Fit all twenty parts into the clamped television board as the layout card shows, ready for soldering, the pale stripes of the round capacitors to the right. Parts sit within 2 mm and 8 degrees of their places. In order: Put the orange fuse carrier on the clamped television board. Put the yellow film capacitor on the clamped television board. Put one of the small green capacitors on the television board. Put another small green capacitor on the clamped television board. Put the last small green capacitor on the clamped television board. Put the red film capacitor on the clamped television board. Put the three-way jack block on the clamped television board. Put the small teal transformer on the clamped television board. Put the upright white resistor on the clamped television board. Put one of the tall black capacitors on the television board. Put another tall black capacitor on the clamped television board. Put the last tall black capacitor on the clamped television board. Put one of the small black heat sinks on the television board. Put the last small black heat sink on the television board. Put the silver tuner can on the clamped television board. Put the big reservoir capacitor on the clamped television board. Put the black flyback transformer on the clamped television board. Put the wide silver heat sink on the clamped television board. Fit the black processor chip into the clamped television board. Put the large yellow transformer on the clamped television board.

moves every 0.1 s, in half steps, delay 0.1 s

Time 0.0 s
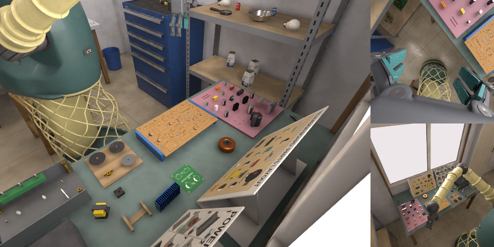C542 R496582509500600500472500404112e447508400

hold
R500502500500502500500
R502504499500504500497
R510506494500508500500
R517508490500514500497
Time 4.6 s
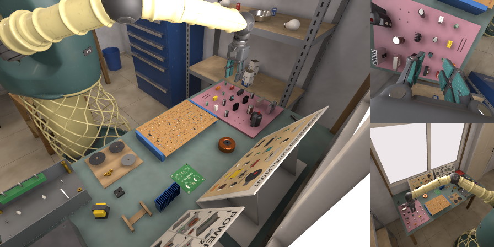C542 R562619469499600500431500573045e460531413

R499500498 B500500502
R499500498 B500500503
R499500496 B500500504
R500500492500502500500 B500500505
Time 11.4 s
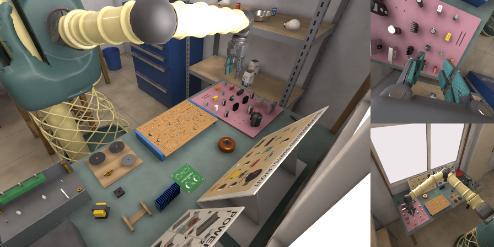C542 R563619477500600500429500570045e484538388

R493498457498506501500 B500500513
R493498459500506500500 B500500512
R492500460500506500500 B500500512
R494500463 B500500511
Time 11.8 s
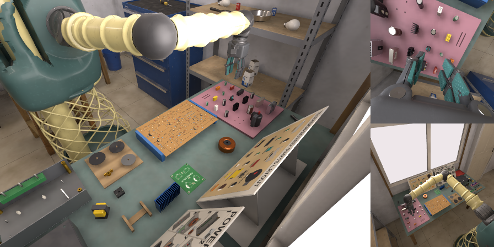C542 R563619476500600500429500571045e484547386

R495498465498504499500 B500500509
R492498469498506499500 B500500508
R494498471 B500500508
R494498476500502500500 B500500507
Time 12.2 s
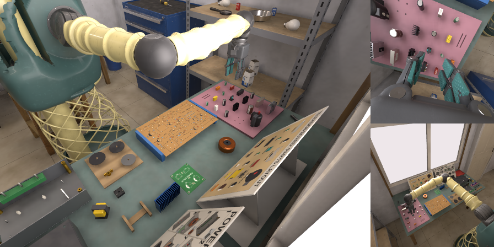C542 R563619474500600500430500571045e483560383

R495500480500504500500 B500500506
R495498482 B500500505
R494496484498502501500 B500500504
R493498488498502501500 B500500504
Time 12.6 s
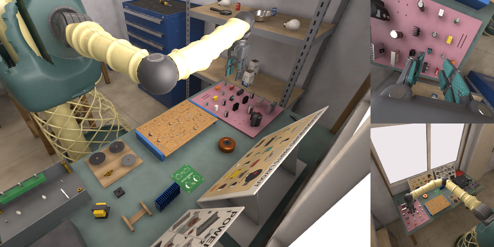C542 R563619473500600501430499571045e483571383

R494498492498502499500
R493498494e493540496
R493496490
R493498488500502500500
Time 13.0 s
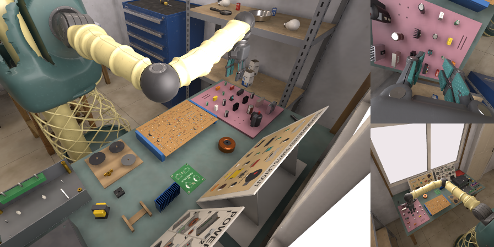C542 R563619471499600500430500572045e483577383

R493500488 B501500500
R494500492 B502500500
R495500496 B502500500
R492502498 B503500500
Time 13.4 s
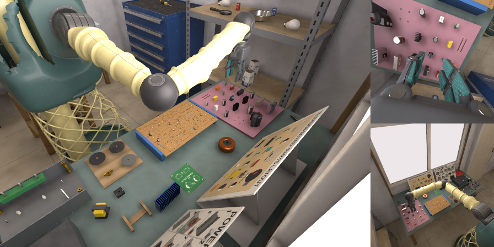C542 R562619469500600500431499572045e481584383

R493502496 B504500500
R493500496 B504500500
R493500496 B505500500
R491500493 B505500500
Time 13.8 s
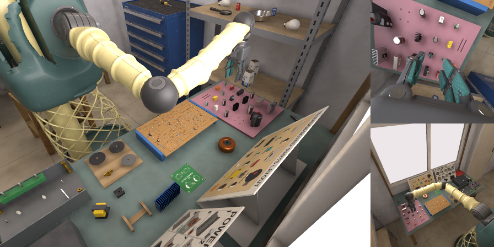C542 R562619469499600500431500572045e481587384

R490502493 B506500500
R490502491 B507500501
R490502491 B507500500
R489502489 B507500500
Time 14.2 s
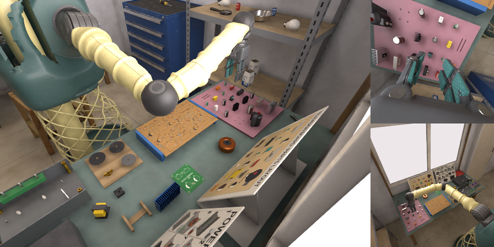C542 R562619469500600500431500572045e482592385

R487502488 B508500500
R487502488e488534499 B509500500
R487502488 B510500500
R485502487 B510500500
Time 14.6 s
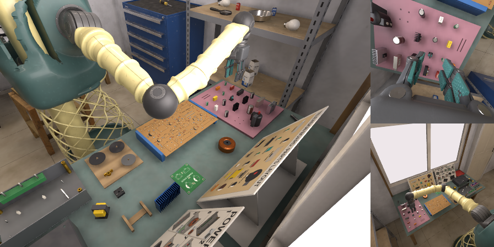C542 R562619469500600500431499572045e482598387

R483500485 B510500500
R483500485 B511500500
R483500485 B512500500
R481502486 B512500501
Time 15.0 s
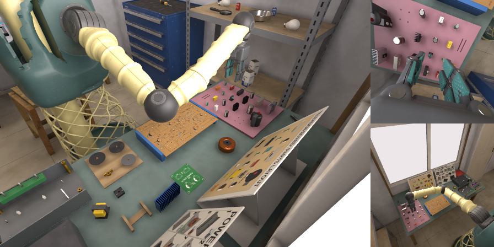C542 R562619469500600500431499572045e482603389

R481500484 B512500501
R480498484 B513500500
R478500483 B513500500
R478500483e478512488 B513500500
